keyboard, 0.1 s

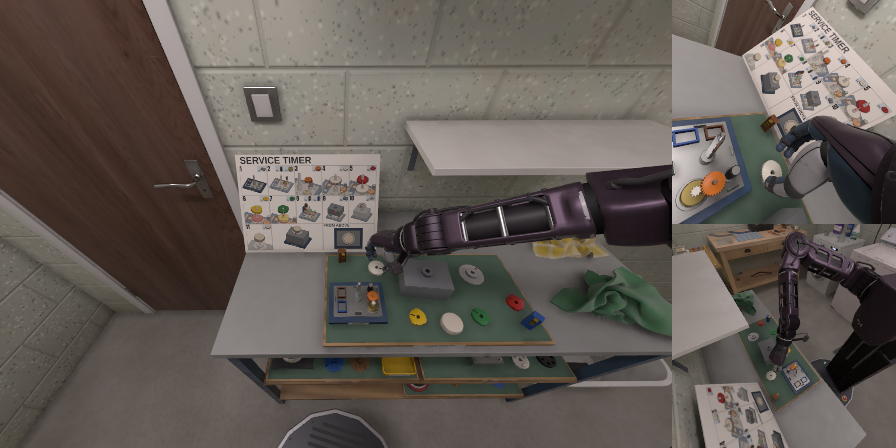R 105 453 331, 1 100 -1, -55 1 83, 32, tips 13 17 105, 20 61 106, 5 62 105, -9 34 56, -18 32 50. Base. Camera 574, 0 70 72, 100 0 0

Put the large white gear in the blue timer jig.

> d2 f6 w5 q2
